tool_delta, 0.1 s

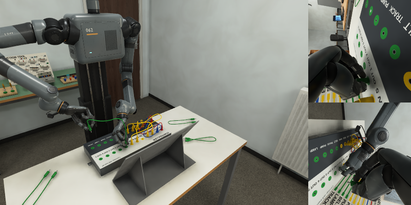R -324 551 776, 60 67 -44, 59 0 81, 4, tips 17 35 124, 24 56 125, 6 56 125, -14 43 56. L -149 687 810, 52 73 -44, 59 6 81, 6, tips 16 -35 123, 24 -58 125, 6 -59 124, -13 -42 60. Base. Camera 763, 1 46 89, 100 -2 0

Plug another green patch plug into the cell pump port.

R500500500500500500496t501510497i500497499m500492496r500500500 L500500500500500500520t501511501i501489500m500490500r500502508
